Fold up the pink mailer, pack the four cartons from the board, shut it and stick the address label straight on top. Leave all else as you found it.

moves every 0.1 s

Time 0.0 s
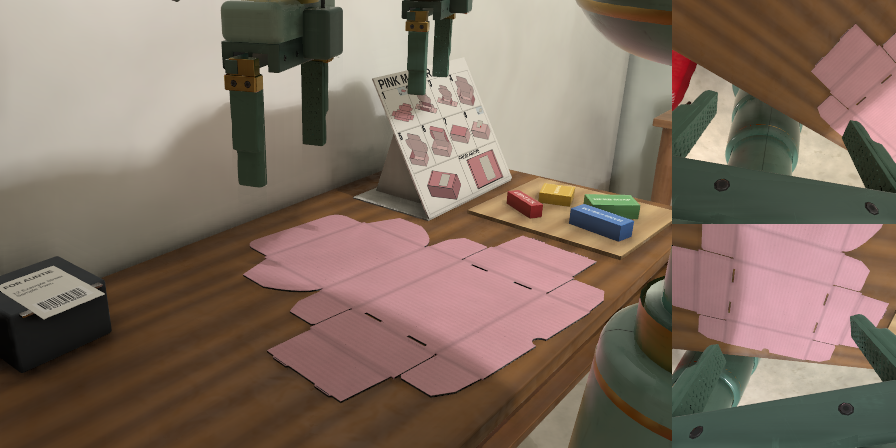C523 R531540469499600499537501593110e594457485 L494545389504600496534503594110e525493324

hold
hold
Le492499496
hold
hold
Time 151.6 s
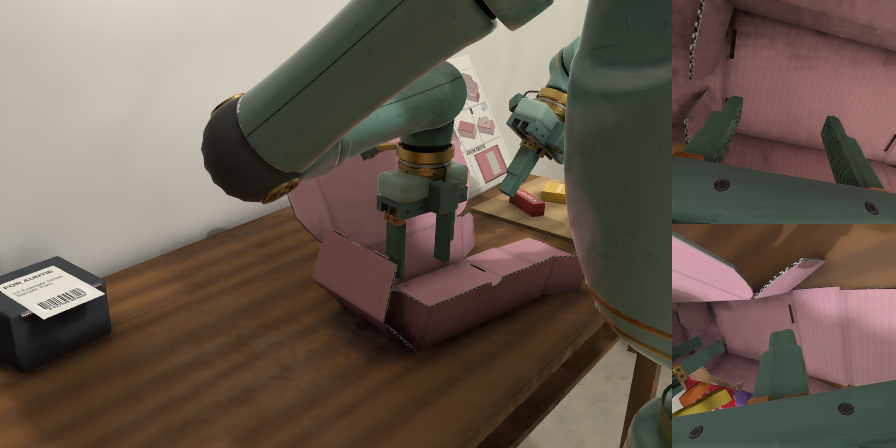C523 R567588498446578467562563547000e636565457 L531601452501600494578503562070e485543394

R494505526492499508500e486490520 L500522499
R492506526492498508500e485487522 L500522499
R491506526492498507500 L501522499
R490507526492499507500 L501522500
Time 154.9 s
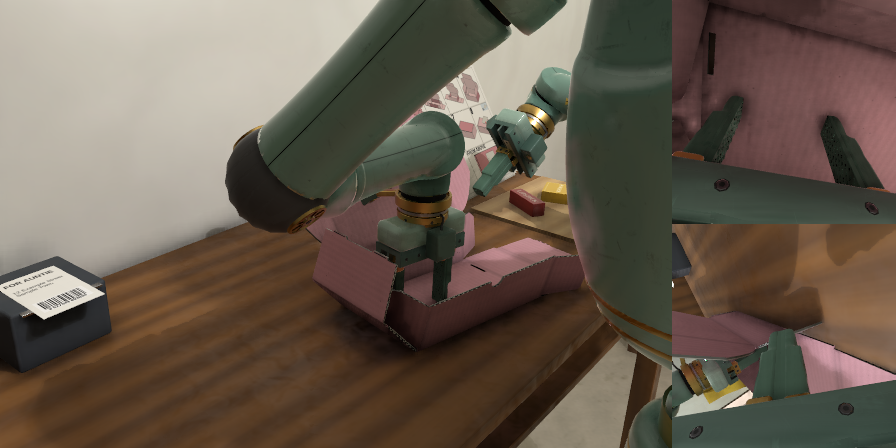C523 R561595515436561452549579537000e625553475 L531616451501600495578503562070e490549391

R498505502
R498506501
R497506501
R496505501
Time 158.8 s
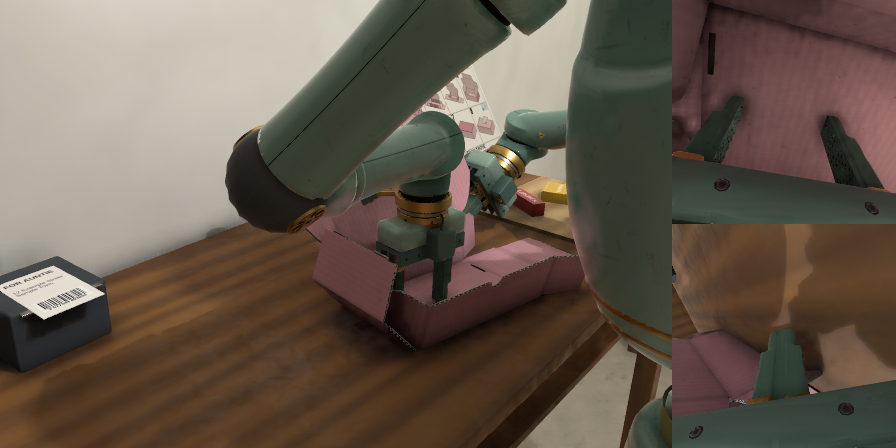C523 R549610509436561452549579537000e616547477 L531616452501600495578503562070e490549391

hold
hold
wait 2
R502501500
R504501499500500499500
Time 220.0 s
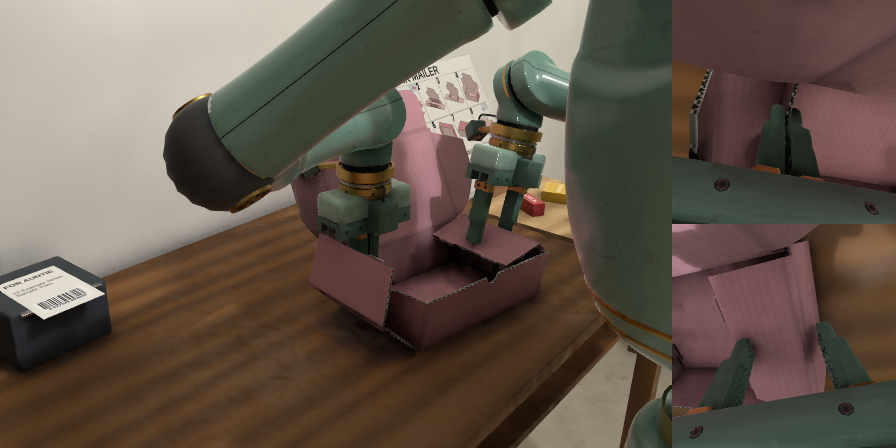C523 R556597475480597485575525561056e635561467 L513605447501600494578503563002e479540382

R500506500506500492500
R501506500506500492500
R501506501506500492495
R501507501506500493500
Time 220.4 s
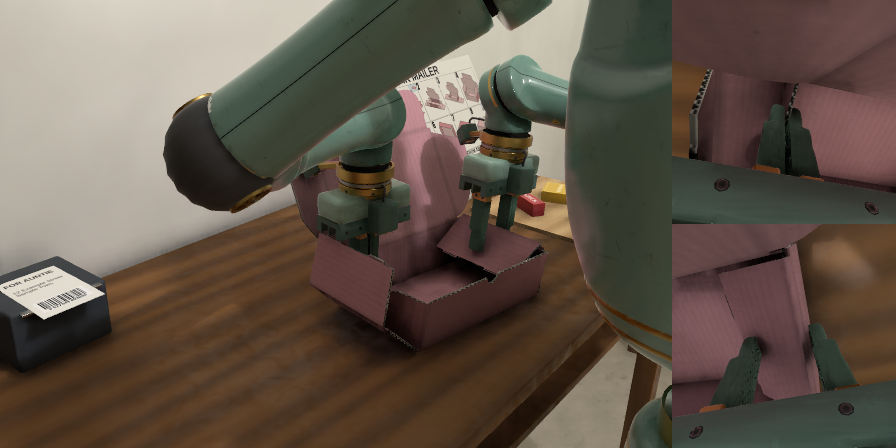C523 R556599475491599494578511562043e631560467 L513605447501600494578503563002e479540382

R500507500505500494500
R501507500504500495494
R501507501503500496500
R500507500 L501502500
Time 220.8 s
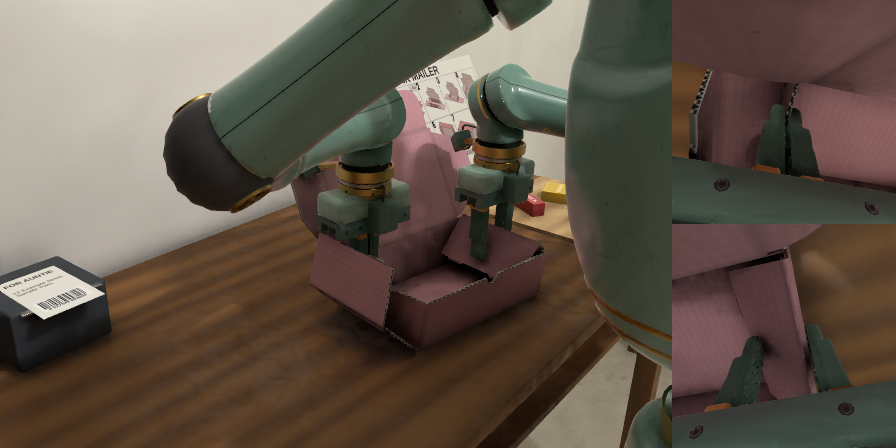C523 R557602475498600499578502563038e628559467 L513605447501600494578503563002e479540382

R501507501
R502506501500500500494 L501503500
R502506501
R502507500
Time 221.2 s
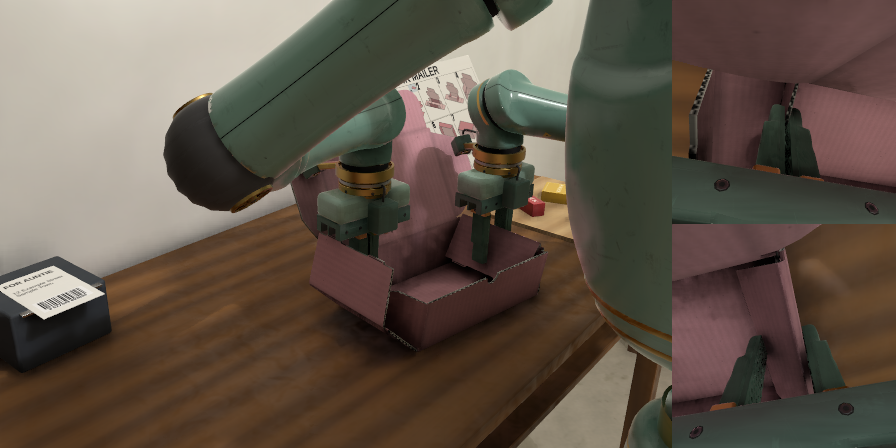C523 R557604476499600500578501562033e628559467 L513605447501600494578503563002e479540383

R502507500
hold
hold
hold
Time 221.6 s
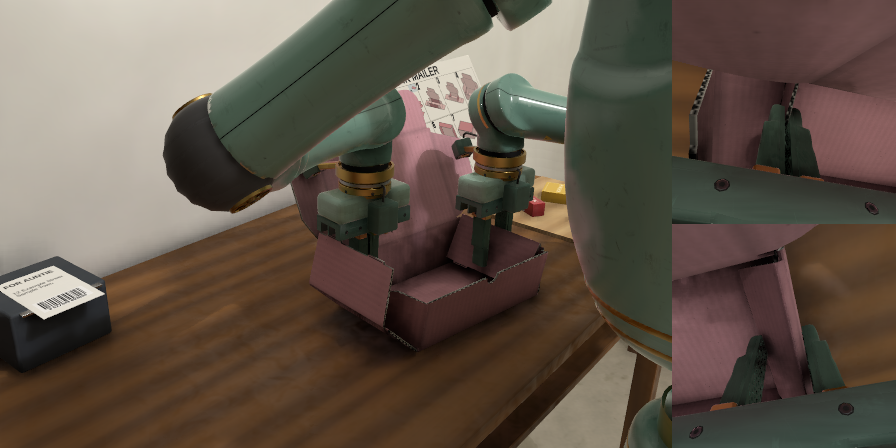C523 R557605475498600500578501562032e629560467 L513605447501600494578503563002e479540383

L501502500
R501502501
hold
L501503500
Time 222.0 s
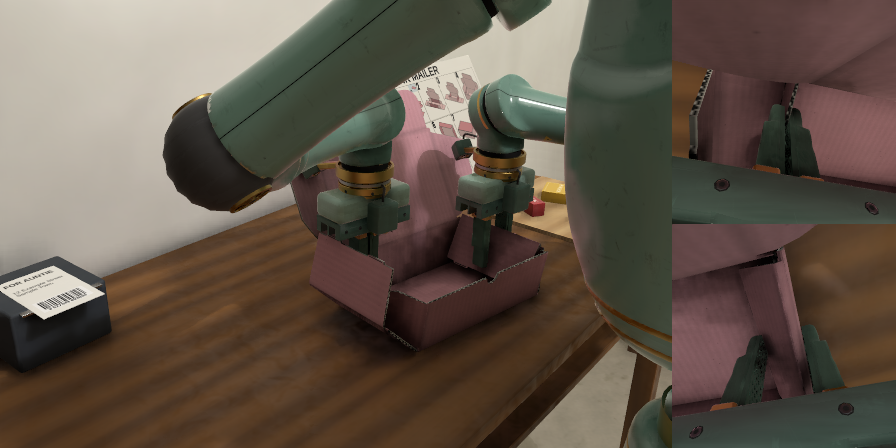C523 R557605476498600500578501562032e629560467 L513605447501600494578503563002e479540383

R501501501500500499493
R502502501
R502503501500499500490
R503505502
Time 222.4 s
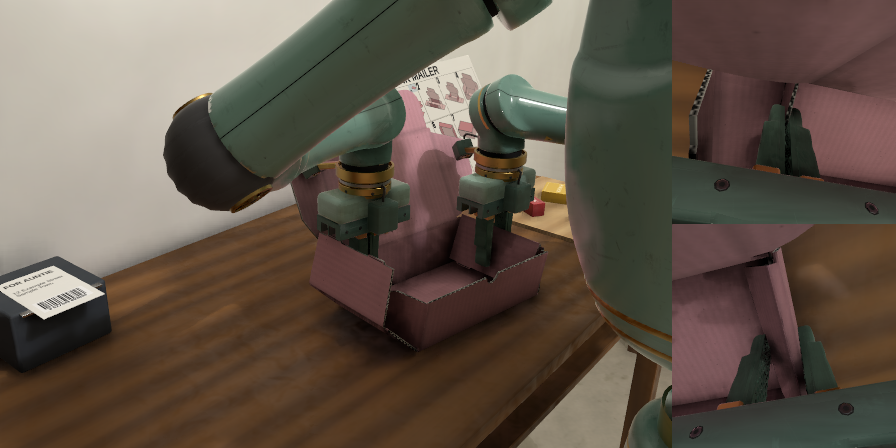C523 R558605476499600500578501563025e629560467 L513605447501600494578503563002e479540383

R503506503500500500490
R504506503
R504506503500500499490
R504506504500500499490
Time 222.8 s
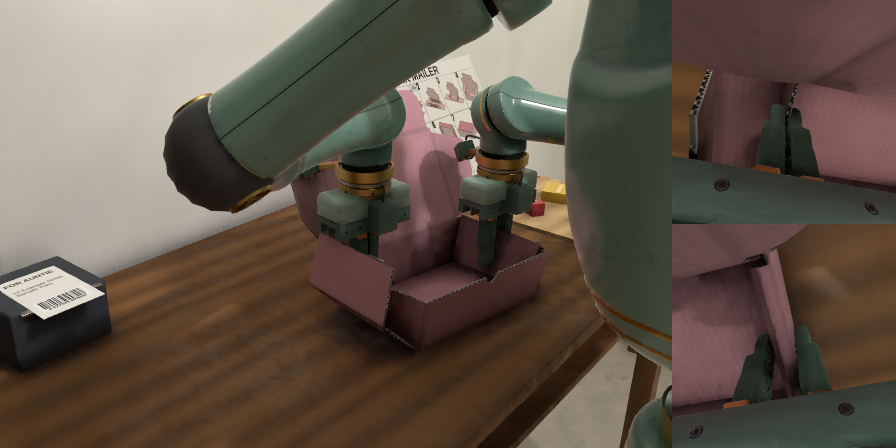C523 R558606477498600500578501563019e630560467 L513605447501600494578503563002e480540383

R504506504500500499490
R504506504
R504505504
hold
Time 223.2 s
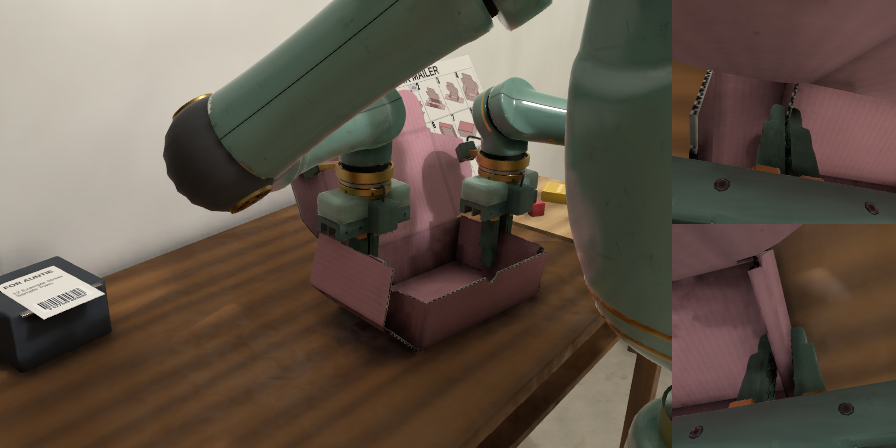C523 R559606477498600500578502562014e630560467 L513605447501600494578503562002e480540383

hold
R503504503500500499495
hold
hold
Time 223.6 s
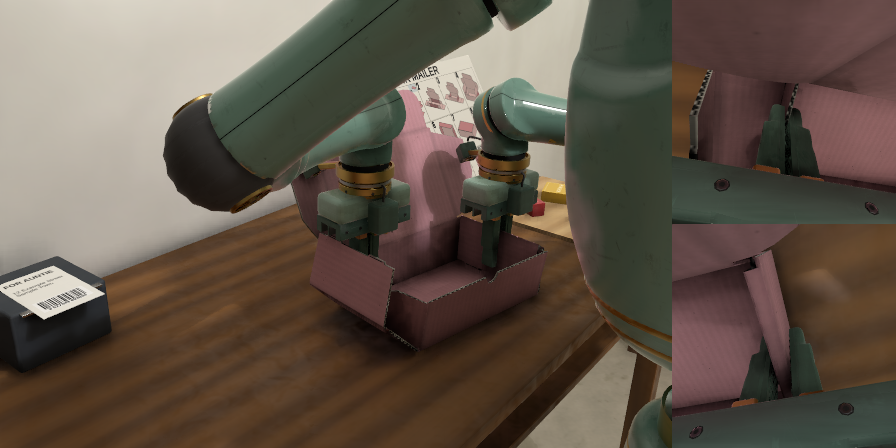C523 R559606477498600499578502562011e630560467 L513605447501600494578503562002e480540383

hold
R502504502501500499497
hold
hold
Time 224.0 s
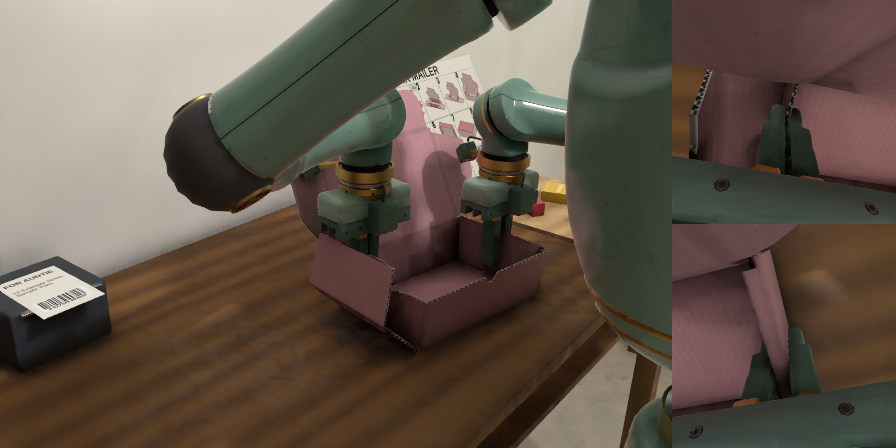C523 R559606477499600500578501562010e630560467 L513605447501600494578503563002e480540383

hold
hold
hold
hold
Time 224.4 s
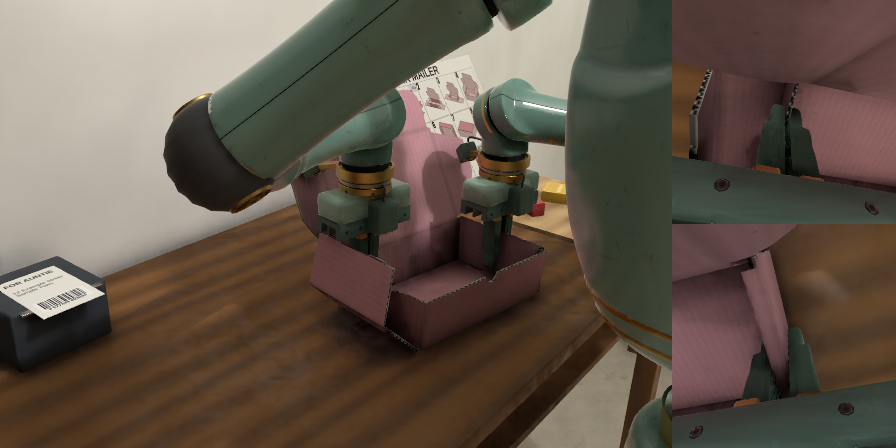C523 R559607477499600500578501562009e630560467 L513605447501600494578503563002e480540383

hold
hold
hold
hold
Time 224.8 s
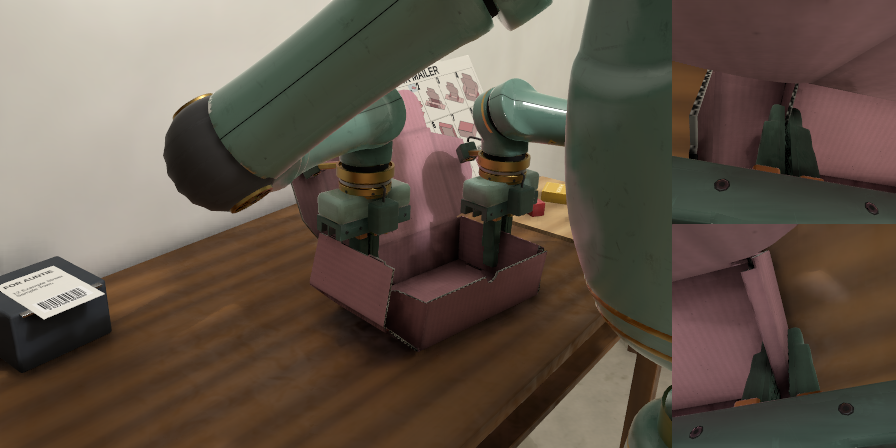C523 R559607477499600500578501562009e630560467 L513605447501600494578503563002e480540383

hold
R501503501
hold
R500503500
